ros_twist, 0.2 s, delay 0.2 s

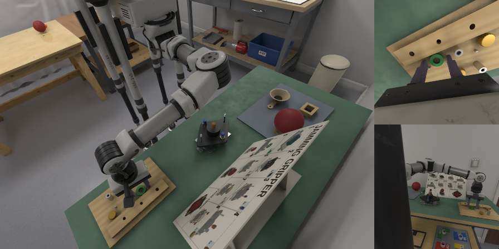R 585 -426 29, 0 1 -100, -18 -98 -1, 47. Base. Camera 887 -409 618, -51 38 -77, 67 73 -9

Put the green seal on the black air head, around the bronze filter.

twist: {linear: {x: 0.000, y: 0.000, z: 0.000}, angular: {x: 0.00, y: 0.00, z: 0.00}}
gripper: {position: 0.025}
cmd_vel: {linear: {x: 0.000, y: 0.000}, angular: {z: 0.00}}
